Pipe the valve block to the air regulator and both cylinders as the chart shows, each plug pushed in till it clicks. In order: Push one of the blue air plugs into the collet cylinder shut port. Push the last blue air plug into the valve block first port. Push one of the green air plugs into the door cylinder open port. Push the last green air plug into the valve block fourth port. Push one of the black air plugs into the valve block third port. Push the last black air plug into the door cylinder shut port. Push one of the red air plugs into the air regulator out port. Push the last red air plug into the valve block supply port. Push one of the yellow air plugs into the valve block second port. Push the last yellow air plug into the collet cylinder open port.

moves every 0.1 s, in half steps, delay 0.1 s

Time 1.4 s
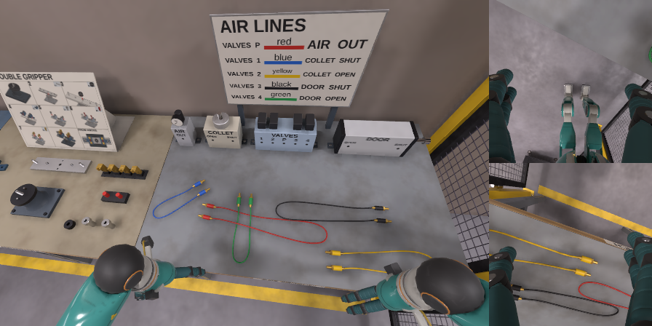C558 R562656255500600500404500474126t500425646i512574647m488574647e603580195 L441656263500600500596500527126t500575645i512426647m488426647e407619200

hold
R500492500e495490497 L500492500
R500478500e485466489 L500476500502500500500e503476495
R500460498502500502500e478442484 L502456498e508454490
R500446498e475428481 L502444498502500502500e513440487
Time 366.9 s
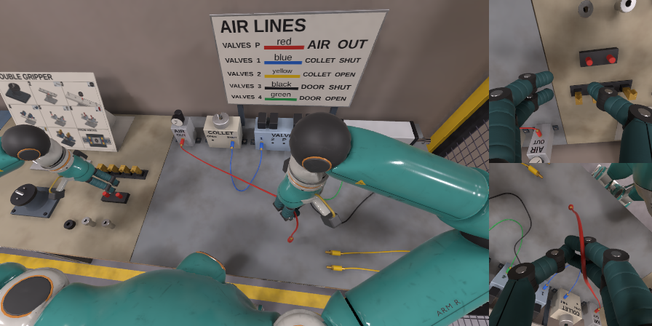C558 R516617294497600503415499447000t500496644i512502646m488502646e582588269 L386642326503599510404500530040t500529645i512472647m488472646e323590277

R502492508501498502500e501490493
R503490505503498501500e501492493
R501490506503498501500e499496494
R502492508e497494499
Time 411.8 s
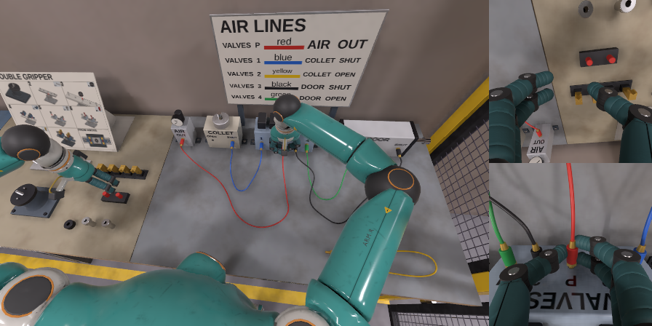C558 R521669367504599515400503508006t500489645i512511646m488513646e563611299 L385642326503599510404500530040t500529645i512472647m488472646e323590277

R502500508
R503498510
R502498512
R503498514
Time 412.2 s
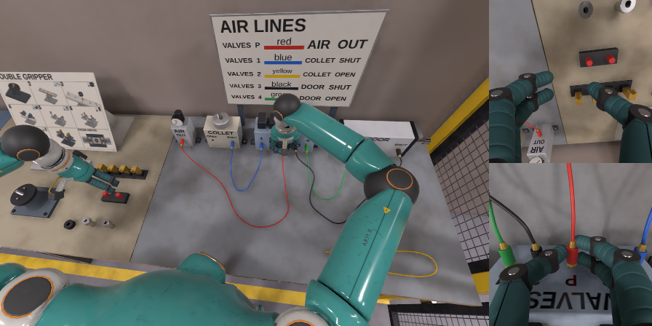C558 R521669368504599515400503508006t500490644i512511646m488513646e563611299 L385642326503599510404500530040t500529645i512472647m488472646e323590277

R503498514
R504498516
R503498517
R503498514
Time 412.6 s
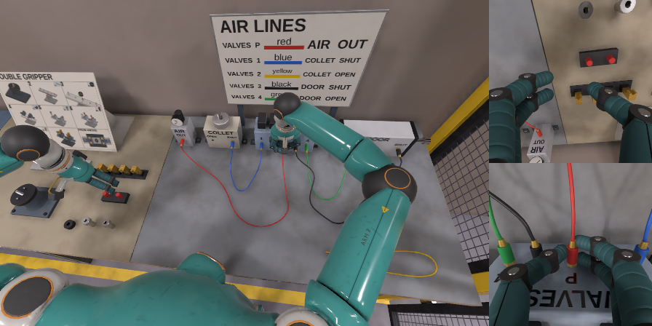C558 R521669369504599514400503508006t500490644i512511646m488513646e562611300 L385642326503599510404500530040t500529645i512472647m488472646e323590277

hold
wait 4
R502498508
R502496503
R502496499
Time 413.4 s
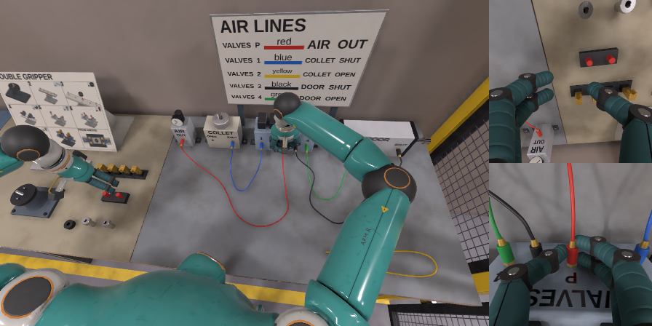C558 R521669369504599515400503508006t500490644i512511646m488513646e562611300 L385642326503599510404500530040t500529645i512472647m488472646e323590277

R501498497
R500498496
R501498497500502500500
hold
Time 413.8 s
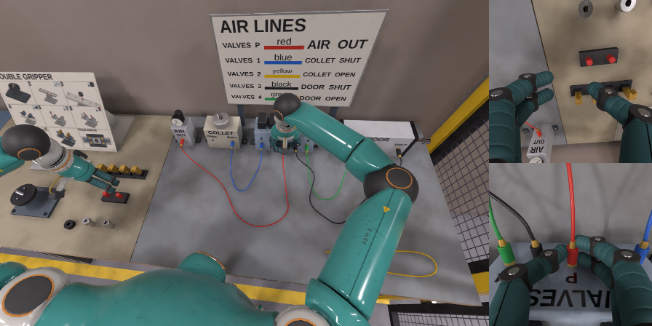C558 R521669369504599516400503509006t500490644i512511646m488513647e563611299 L385642326503599510404500530040t500529645i512472647m488472646e323590277

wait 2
Rt500521489i500483492m500481492
Rt500510495i500492496m500490496
Rt500497500i500502499m500500499
Rt500492501i500506500m500504500
Rt500491501i500506500
R499498498i500506501m500503500
